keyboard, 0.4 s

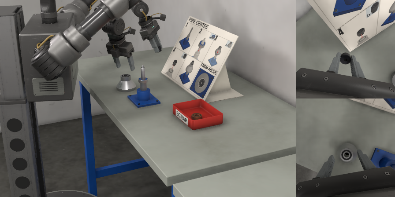R -112 650 1955, 19 94 28, 83 0 -56, 66. L 35 630 2159, 39 92 5, -39 21 -90, 28. Base. Camera 754, -1 38 92, 100 2 0

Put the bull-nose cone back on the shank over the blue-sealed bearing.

R> f3 x3 L> x9
